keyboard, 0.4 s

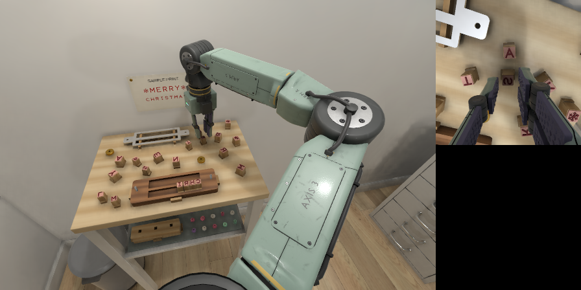R -52 420 519, 0 100 2, 88 -1 48, 25. Base. Camera 476, 0 68 73, 100 0 0

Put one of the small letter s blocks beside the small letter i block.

> a1 f9 k1
